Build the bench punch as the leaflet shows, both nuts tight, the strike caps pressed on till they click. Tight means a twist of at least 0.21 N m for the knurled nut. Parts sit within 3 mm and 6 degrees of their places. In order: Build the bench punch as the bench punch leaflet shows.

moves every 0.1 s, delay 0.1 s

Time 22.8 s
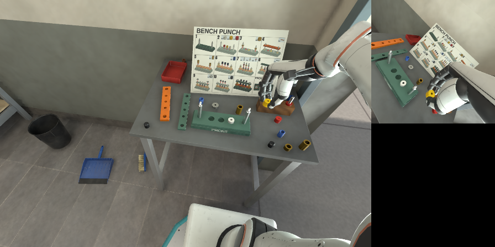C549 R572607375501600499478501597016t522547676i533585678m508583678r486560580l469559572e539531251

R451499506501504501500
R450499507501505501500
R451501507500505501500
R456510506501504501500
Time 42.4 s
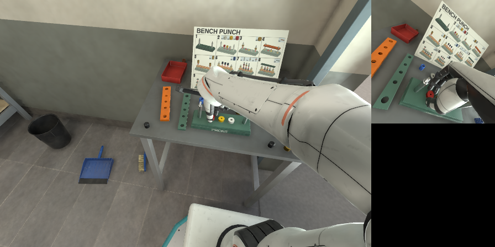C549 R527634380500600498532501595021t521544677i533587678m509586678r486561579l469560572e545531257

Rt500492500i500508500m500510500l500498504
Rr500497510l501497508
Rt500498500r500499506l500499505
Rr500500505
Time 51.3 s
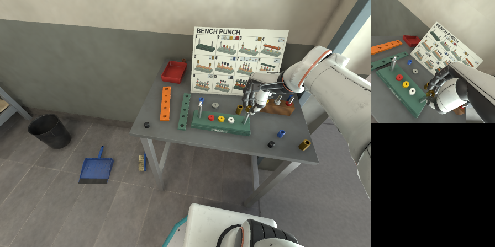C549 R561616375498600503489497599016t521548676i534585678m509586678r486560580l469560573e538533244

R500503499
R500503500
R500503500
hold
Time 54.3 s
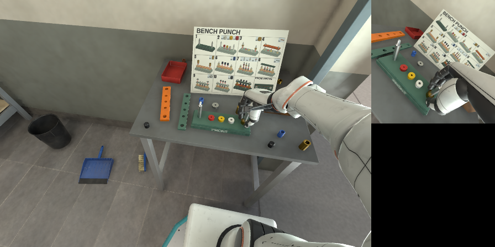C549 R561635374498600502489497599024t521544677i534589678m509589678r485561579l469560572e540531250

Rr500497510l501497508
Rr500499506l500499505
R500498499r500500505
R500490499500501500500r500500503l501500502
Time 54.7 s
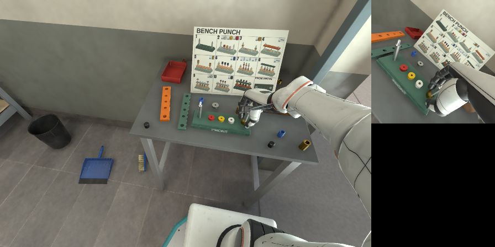C549 R561634374498600502489497599029t521541677i534591678m509591678r486558589l469556580e540531250

R500479500499502499500r500500503l501500502
R501467500499502499500r500500503l501500502
R501459501498502499500r500499502l500500502
R503455503498502499500l500500502
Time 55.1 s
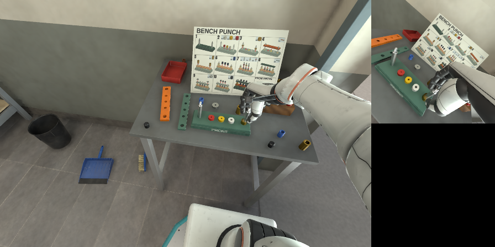C549 R561624374499600502492498600029t521541677i534591678m509592678r486558592l470556582e539532246

R507458507498503499500r500499501
R519471514499506499500l501499501
R531486520499509500500
R537496524500510500500
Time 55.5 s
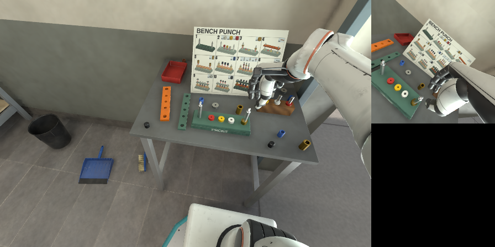C549 R567609379500600500499500600029t521541677i534591678m509592678r486557594l470556584e539532246

R538500525501510499500
R538501525501510499500
R538501525501510499500
R538500525501510499500
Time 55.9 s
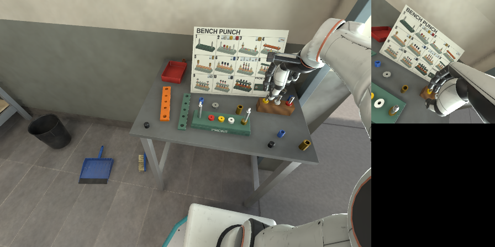C549 R585609391499600500516500599029t521541677i534591678m509592678r486557594l470555584e544530263

R538500525501510499500
R539500524501510499500
R539501524502510498500
R539501525502510498500
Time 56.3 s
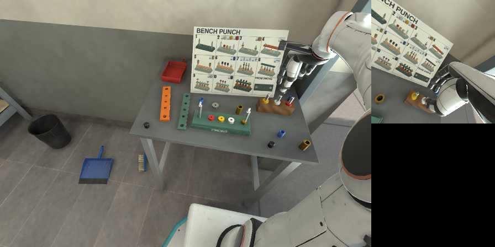C550 R599609401499600500529500596029t521541677i534591678m509592678r486557594l470555584e549531273

R537501526502509498500
R533504530501508499500
R526507534501506499500
R518511539501504498500
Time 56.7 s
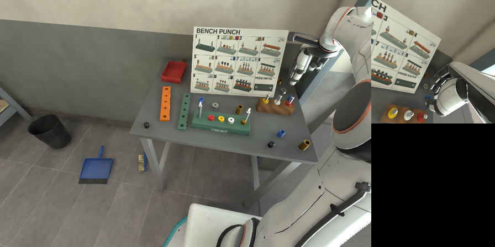C549 R614610413499600501541500591029t521541677i534591678m509592678r486557594l470555584e556535287

R511512541
R508513542502501499500
R509512542502501499500
R509513542502501499500
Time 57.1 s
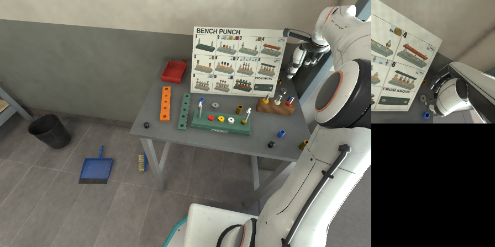C550 R619615431500600501544500590029t521541677i534591678m509592678r486557594l470555584e563543303

R510516541501501499500
R511524535
R513529528502501499500
R511530519
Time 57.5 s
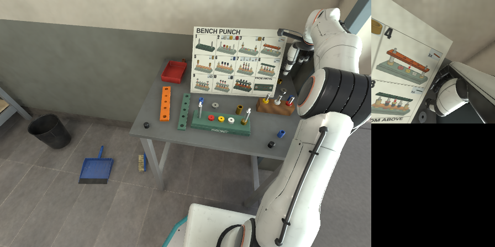C550 R624624447500600500545500589029t521541677i534591678m509592678r486557594l470555584e569557319

R508526512
R504519506
R501513502
R500506499
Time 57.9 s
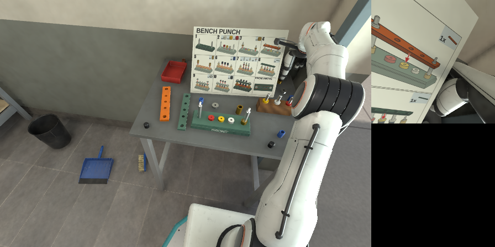C550 R627634452501600501545499589029t521541677i534591678m509592678r486557594l470555584e572565325

hold
hold
hold
hold
R499502500
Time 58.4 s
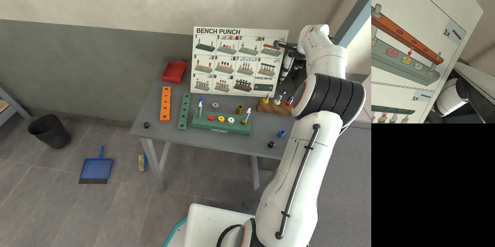C550 R627635452501600502545498589029t521541677i534591678m509592678r486557594l470555584e572564325

R498506500
R498511500
R499513500
R499511499
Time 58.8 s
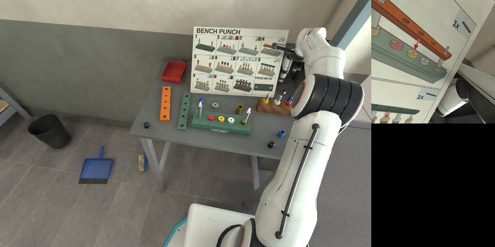C550 R627639453501600502545498589029t521541677i534591678m509592678r486557594l470555584e572565325

R499506499
hold
R500500499
hold
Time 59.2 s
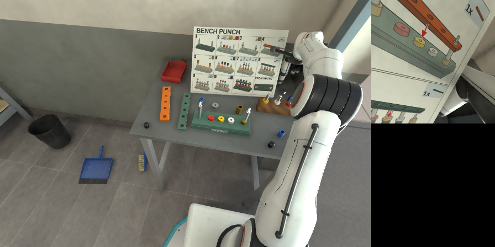C550 R626642453501600502545498589029t521541677i534591678m509592678r486557594l470555584e572565326

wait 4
R499498499
hold
hold
hold
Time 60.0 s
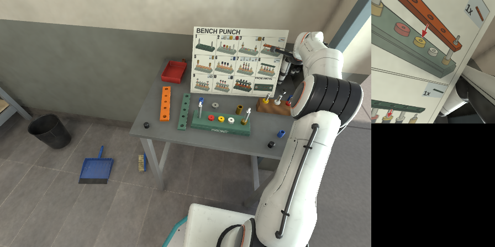C550 R626641453501600502545498589029t521541677i534591678m509592678r486557594l470555584e572565326

R500500498t500506500i500494500m500494500
R500501498
Ri500494500m500494500
Rt500505500i500494500m500494500
R500499499t500500499i500499500m500494500
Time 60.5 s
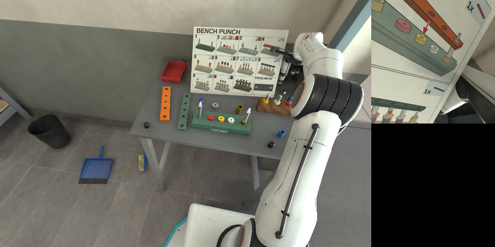C550 R626642452501600502545498589019t521546677i534586679m509586678r486557594l470555584e572565325

Rt500503499i499497499m500498499
Rt501508497i499496498m500497497r500500498l500501498
Rt501512497i499495498r500500496l501500496
Rr500500496l501501496
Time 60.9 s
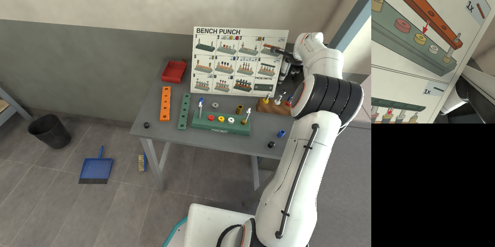C550 R626642452501600502545498589017t521545677i534584678m509583678r486557593l470555584e572565325

Rr500500496l501501496
Rm499496499r500500496l501501496
Rr500501496
Rm500495498r500501496l500501497
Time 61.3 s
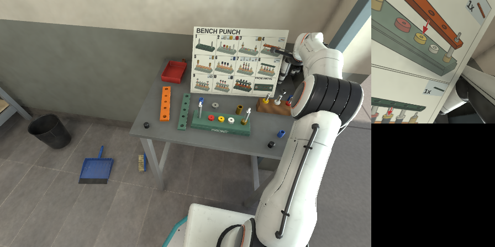C550 R626642452501600502545498589016t522547676i534585678m509584678r486557588l471557579e572565325

Rr500501496l500500497
R500497499i499494499r500501496l500501497
R500489499t500510497i499494498r500501496l500501497
R499478498
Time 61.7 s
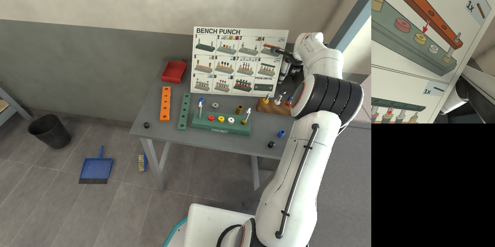C550 R626642452501600502545498589016t522547676i534584678m509584678r486558583l470557575e572565325

R497466495t500511497r499502498l499501499
R493459490t500512497
R489458483m499494498r499502499
R486464476t501512497r500502499
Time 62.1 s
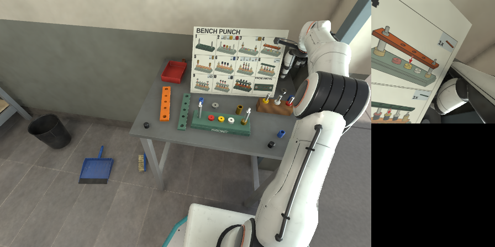C550 R625629450501600502545497589015t521547676i534584678m509584678r486560580l469559573e570561322

R486472468499499500500
R487479462
R488484459499498501500
R489485459
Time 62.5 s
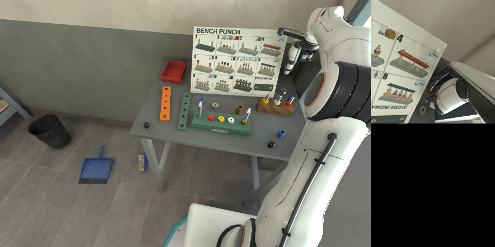C550 R619616435502600503544497590015t521548676i534584678m508584678r486561579l468559573e563545305

R490485458499499501500
R488485458
R483486461499497501500
R477489466498495501500
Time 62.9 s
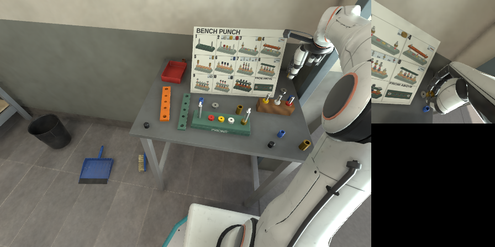C550 R614609418501600503543496590015t521548676i534584678m508584678r486561579l468559573e557536289

R468493474498492501500
R460496481498490500500
R456498485498489500500
R456499487498488501500
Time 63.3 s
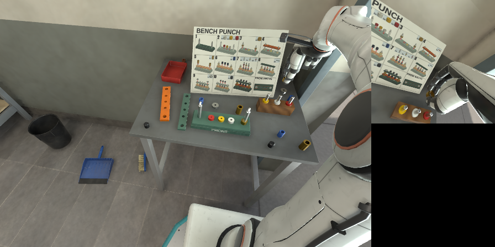C549 R602607408502600503533497594015t521548676i534584678m508584678r486561579l468559573e552533279

R456499487498488501500
R457499487499489501500
R456499487499489502500
R456499487499488502500
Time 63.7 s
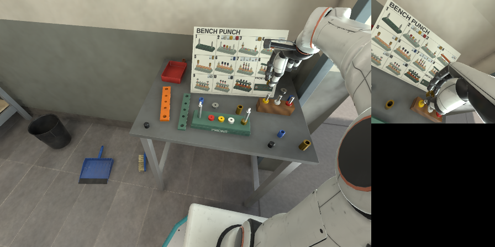C550 R583606403502600502517498599015t521548676i534584678m508584678r486561579l468559573e547531270

R456500487499488501500
R456500487499489501500
R456500487499489501500
R456500487499488501500t500511496i498494498
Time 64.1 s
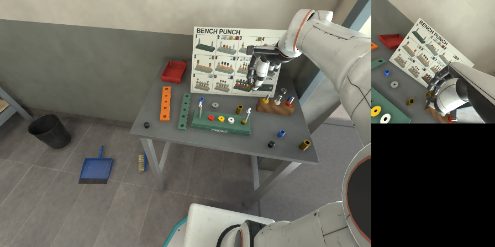C549 R564606397502600501500499600015t521548676i534584678m508584678r486561579l468559573e544530263

R456500487499488502500
R457499488499489502500
R457499487499489501500
R456498487499489501500
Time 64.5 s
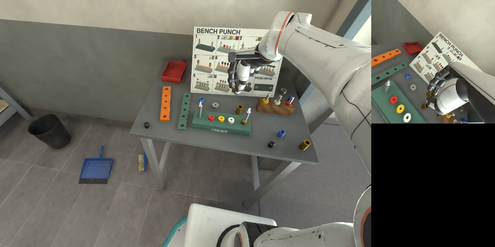C549 R546606392501600500483500599015t521548676i533584678m508583678r486561579l468559573e543531256

R456499487499489502500
R457500487499488502500
R456501487499487502500
R459504488499488501500
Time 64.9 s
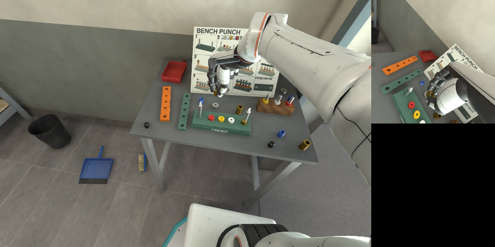C549 R527606386501600500466501594015t521548676i533584678m508583678r486561579l468559573e544531253

R472513492500493501500t499511497
R486521496
R496520498
R499514499
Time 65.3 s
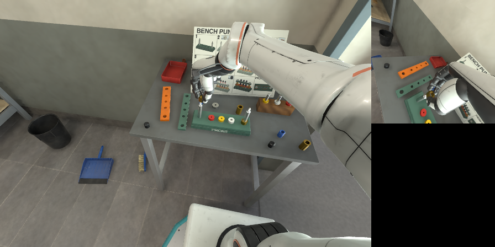C549 R514611383502600500456501590015t521548676i533584678m508584678r486561579l468559573e545531253

R501506500
R501502500
hold
hold
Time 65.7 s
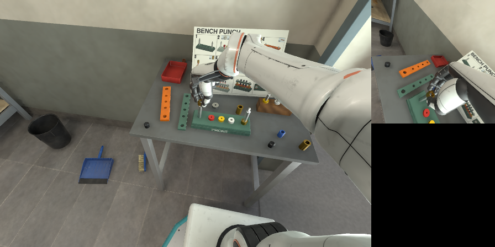C549 R514615383501600500456501590015t520548676i533584678m508584678r486561579l468559573e545531253

hold
hold
hold
R501500499
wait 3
R501499499501499502500
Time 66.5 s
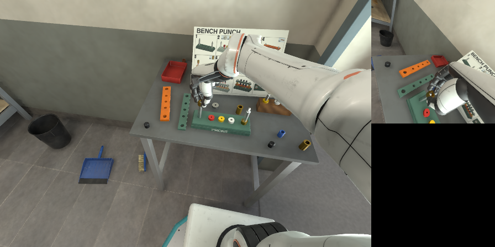C549 R514615382501600500456501590015t520548676i533584678m508584678r486561579l468559573e545531253

R501500499502499503500
R501501500502500502500
R501502500
R501502499
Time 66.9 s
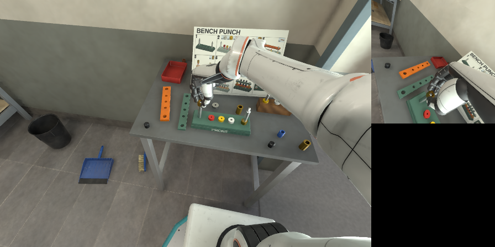C549 R514616383498600502456497590015t520548676i533584678m508584678r486561579l468559573e545531253

R501503499
R500503500
R500503500
hold
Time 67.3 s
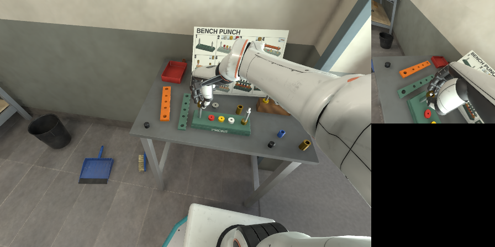C549 R514618383498600502456498590015t520548676i533584678m508584678r486561579l468559573e545531253

R501500499
hold
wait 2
R501505500
R501510500
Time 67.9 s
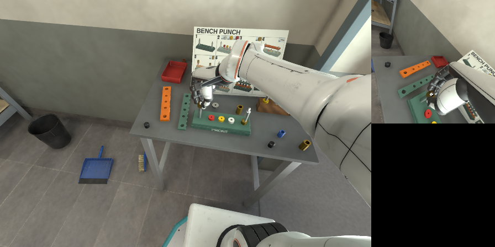C549 R514618383498600502456497590015t520548676i533584678m508584678r486561579l468559573e545531253

R500516499
R500520499
R500521499
R500521499
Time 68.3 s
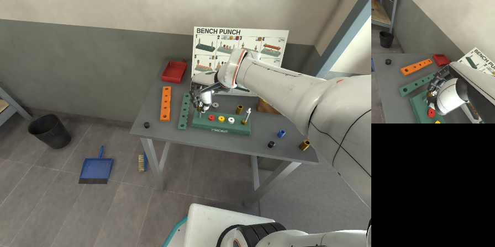C549 R514624383498600502456498590015t520548676i533584678m508584678r486561579l468559573e545531255

R500518500
R500515499t500511498m500494497
R500510499
R501506499
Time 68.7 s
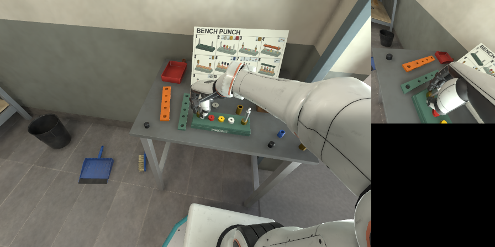C549 R514633382498600501456498590015t520547676i533584678m508583678r486561579l468559573e544530258

R501503499
hold
hold
Rt501509498i500496499m500495498
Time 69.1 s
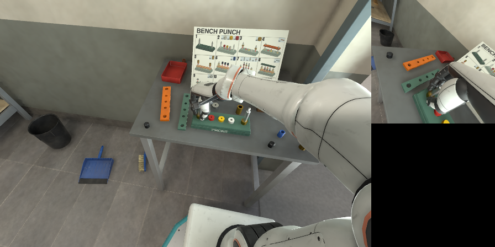C549 R514635382498600502456497590015t520547677i533584678m508583678r486561579l468559573e544530259

Rt500503499i500499499m500498499
Rt500499500i500501500m500501500
Rt500499500i499501500m500501500
Rt500498500i499502500m500502500
Rt500497500i500502500m500502500
